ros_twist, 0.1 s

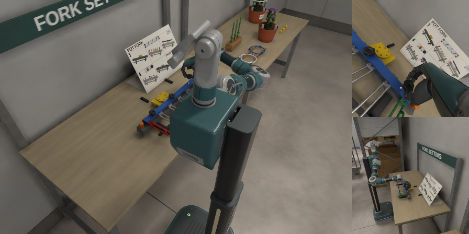R 399 -546 144, -1 -1 -100, 99 17 -1, 27, tips 14 25 124, 23 68 125, 6 68 125, -10 44 56, -22 42 51. Base. Camera -217 601 1074, 38 -61 -70, -85 -53 0

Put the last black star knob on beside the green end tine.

twist: {linear: {x: -0.006, y: 0.001, z: -0.052}, angular: {x: 0.00, y: 0.00, z: 0.00}}
gripper: {position: 0.013}
thumb: {thumb_x: 0.000, thumb_y: 0.000, thumb_z: 0.000}
index: {index_x: 0.000, index_y: 0.000, index_z: 0.000}
middle: {middle_x: 0.000, middle_y: 0.000, middle_z: 0.000}
ring: {ring_x: 0.000, ring_y: 0.000, ring_z: 0.000}
little: {little_x: 0.000, little_y: 0.000, little_z: 0.000}
cmd_vel: {linear: {x: 0.000, y: 0.000}, angular: {z: 0.00}}
